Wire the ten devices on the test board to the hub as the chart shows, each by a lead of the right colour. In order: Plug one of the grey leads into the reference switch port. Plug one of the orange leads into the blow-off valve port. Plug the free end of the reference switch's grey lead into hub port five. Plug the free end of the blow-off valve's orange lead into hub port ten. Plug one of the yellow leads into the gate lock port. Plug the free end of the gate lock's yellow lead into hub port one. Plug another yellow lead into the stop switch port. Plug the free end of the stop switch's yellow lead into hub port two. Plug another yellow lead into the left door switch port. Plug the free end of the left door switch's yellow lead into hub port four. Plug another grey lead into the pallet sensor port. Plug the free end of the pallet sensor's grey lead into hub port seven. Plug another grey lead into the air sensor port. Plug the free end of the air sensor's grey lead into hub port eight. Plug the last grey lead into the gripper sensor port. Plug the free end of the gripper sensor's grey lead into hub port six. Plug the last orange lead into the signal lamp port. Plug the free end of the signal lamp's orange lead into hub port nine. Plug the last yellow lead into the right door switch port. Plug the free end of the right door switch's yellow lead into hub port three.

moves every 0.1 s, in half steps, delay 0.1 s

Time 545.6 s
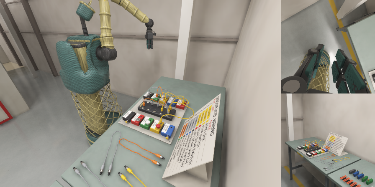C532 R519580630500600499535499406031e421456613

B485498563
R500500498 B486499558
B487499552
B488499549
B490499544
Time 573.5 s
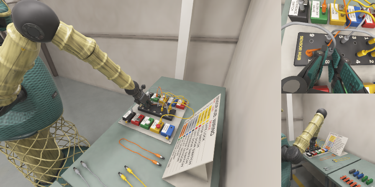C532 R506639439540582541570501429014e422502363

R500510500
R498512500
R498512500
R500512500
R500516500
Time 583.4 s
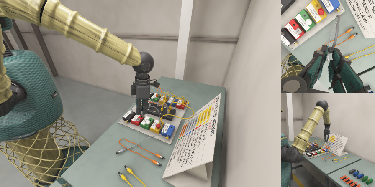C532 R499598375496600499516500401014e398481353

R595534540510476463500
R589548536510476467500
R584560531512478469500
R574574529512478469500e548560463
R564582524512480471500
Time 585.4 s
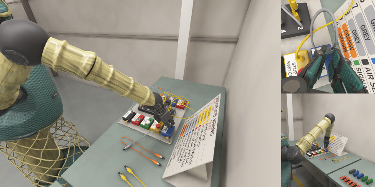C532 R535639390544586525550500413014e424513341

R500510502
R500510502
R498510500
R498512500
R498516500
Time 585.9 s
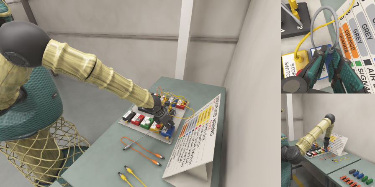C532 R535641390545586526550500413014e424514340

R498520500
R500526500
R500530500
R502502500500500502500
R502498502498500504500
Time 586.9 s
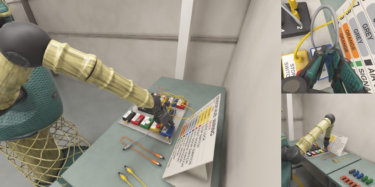C532 R535641390545586525550500413014e424514341

R498506500
hold
hold
R498496500
R498488500498500502500
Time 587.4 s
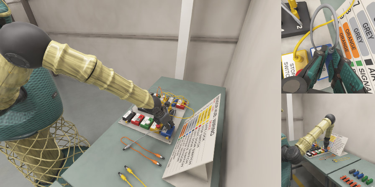C532 R535641390544586526550501413014e424514340

R500486502494500506500
R500488502491500513500
hold
hold
hold
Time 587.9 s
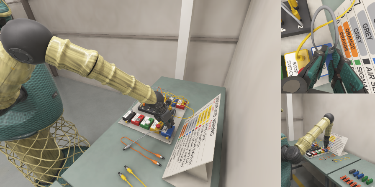C532 R535639390539590522550500413014e425513344

hold
hold
hold
hold
R500502500
R500506502
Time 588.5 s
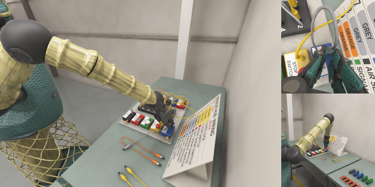C532 R535639390539590522550500413014e425513344

R500506502
R500506502
R500508500
R498510500
R498510500
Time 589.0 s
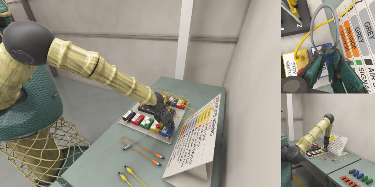C532 R535641390539590522550500413014e425514344

R498512502
R498516502
R500518502
R500520502
R500522500
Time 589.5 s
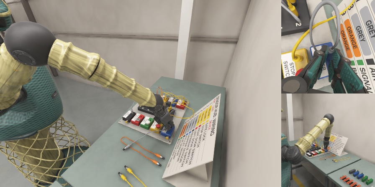C532 R535643390540589522549499413014e426514344

R498526500
R498526500
R498530500
R498532500
R500502500
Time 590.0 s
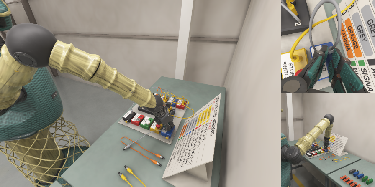C532 R535644390540589522549500413014e427516344

hold
hold
hold
hold
hold
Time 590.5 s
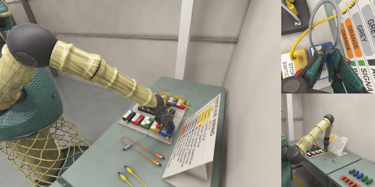C532 R535644390539590522550500413014e427515345

R498510500
R498516500
hold
hold
R498512500
R498508500
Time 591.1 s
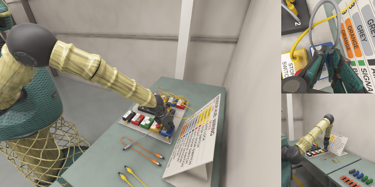C532 R535644390539589522549500413014e427515344

R498506500
hold
hold
R500500500
hold
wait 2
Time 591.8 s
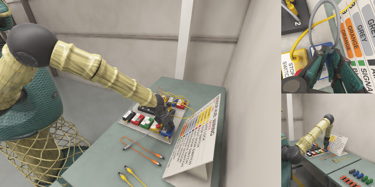C532 R535644390538590522550500413014e427515344

R500500500500500498511
hold
hold
hold
R494490498
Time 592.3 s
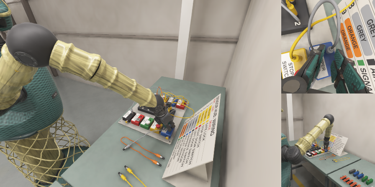C532 R535643390539589522550500413025e426515344

R479464491500500502500
R467432482
R461410478
R457404479495500508500
R457406479485500523500
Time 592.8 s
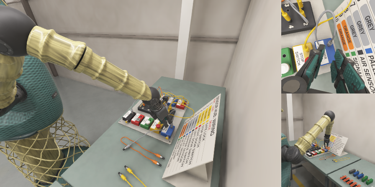C532 R528629386538590522549500413025e418506340

R453420481478498537500
R443448480473498546500
R432476476471500550505
R430492476469500552500
R430502478469500550510e526510556
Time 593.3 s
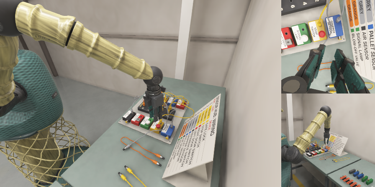C532 R511614379499600499550500413030e413494352

R431510480471500550500e532520556
R432518478471500550505e538526560
R432526478469500552500e544536563
R433532480469500550505
R431542480471500550500
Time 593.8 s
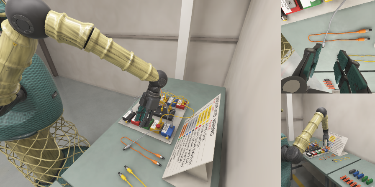C532 R493619374456586474550499413045e422501366

R430552478471500550505
R432568478471500550500
R445578484475500544500
R463576490482500531500
R480558495489500517500
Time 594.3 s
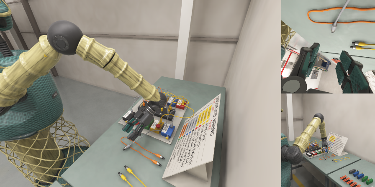C532 R478637369428556459549500413050e435519378

R492528497
R498506498498498502500
hold
R498502502500500500500
R498510502502498496477
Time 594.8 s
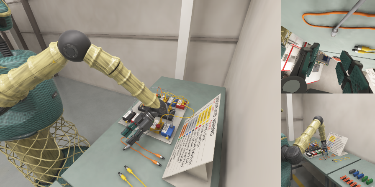C532 R477640369426553457550500413050e437523380

R494532500505490490500e497496490
R492548499507488488500
R494550498506492494500
R500540502
R500528502
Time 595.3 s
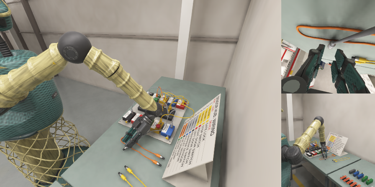C532 R475650368433558455555500417027e437524378

R500516502
R498508500
hold
R500500500500500500473
hold
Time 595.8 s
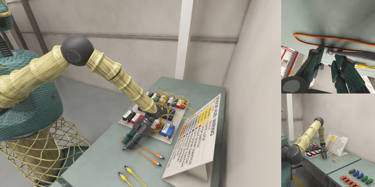C532 R476653369433559455555500417027e439527379

hold
hold
hold
hold
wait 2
R498476500502500496500
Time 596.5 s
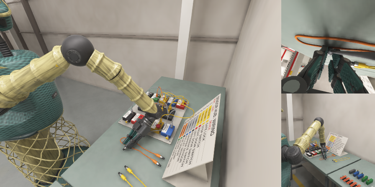C532 R476654369433559455555500417014e439527379

R498450504505498492500
R503422514511498483500
R512410525517496477500
R523408541520496473500e440408472
R530414556522496471500e442420472
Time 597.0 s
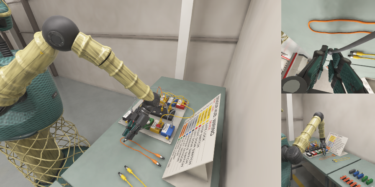C532 R477637372443572459558499418014e430512376

R538424568524496466500e444430474
R543432575528494464500
R549442581530494462500
R552452585531494460500
R556466591535494458500
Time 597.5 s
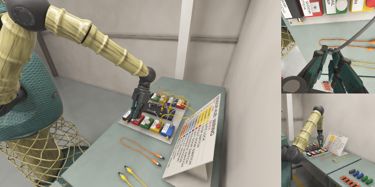C532 R489618392472593477562499421014e416494370

R556478595537492458500
R558492594537492458500
R560506592537492458500
R560524588535494460500
R560542584536494462500e531534476
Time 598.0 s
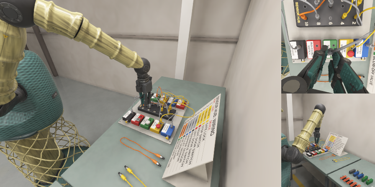C532 R506616419513599511567499426014e412491363

R553562573532494466500e541548479
R544574559528494470500
R531574540521496477500
R520564525515498485500
R509550511
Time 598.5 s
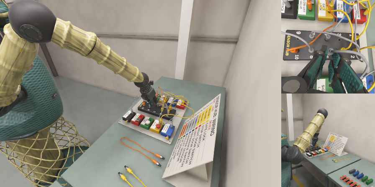C532 R517633433534588532570498429014e423503361

R504540504
R502524500
hold
hold
R498500500
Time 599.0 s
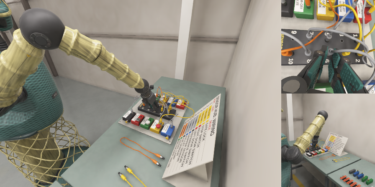C532 R517638433535588533570499429014e425507362

hold
hold
R498502500500500498500
R496506498
R496508498
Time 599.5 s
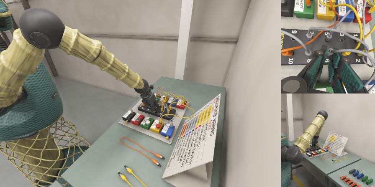C532 R517639433536588533570498429014e425506362

R498510500
R500510500
R500510500
R500510500
R498510502
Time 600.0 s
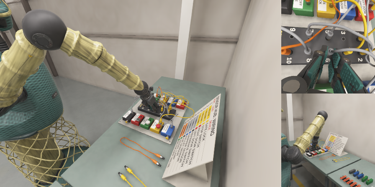C532 R517642433536587533570498429014e426508363

R500512500
R500516500
R500518500
R500520500
R500522502
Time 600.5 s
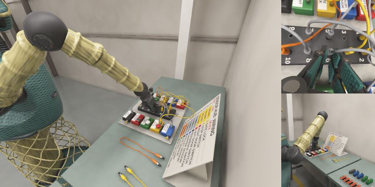C532 R517643433537587534570498429014e427509363

R500526502
R500526500
R498528498
R498530498
R500502500498500502500
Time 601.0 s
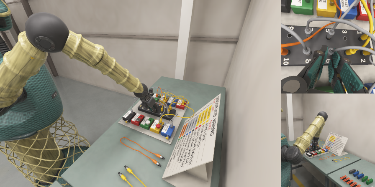C532 R517644433537586534570498429014e428510363

hold
hold
hold
hold
hold
R498502498498500502511
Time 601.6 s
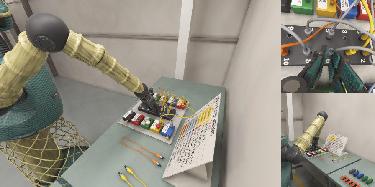C532 R517644433537587534570498429014e427509363

hold
hold
R498502502498500500500
R492488497
R479458485
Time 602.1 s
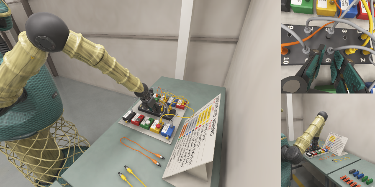C532 R517644433536587533570498429024e427509364

R470426472
R464406466
R466404466496494504500
R470402468489484511500
R476404467481474517500
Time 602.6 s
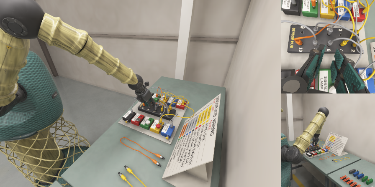C532 R509623425534589532572497431025e413494351

R482408465475464522500
R488414463471460522500
R491424456467458520500
R495434450465458516500
R500448444465460514500
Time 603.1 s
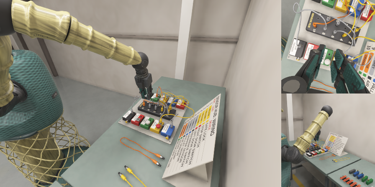C532 R504601414509598515591498460025e408492345

R506462439463460512500
R512476435462458508500
R514488437462458506500e508498526
R514498435460460503500e506498528
R514510435460460499500e502492530
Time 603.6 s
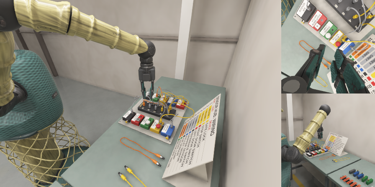C532 R506593398501599484600499497025e409491351

R514518437462458496500
R514526437462458494505
R514534437461458490500
R514542439463460488506
R512548439465460484500e496490528
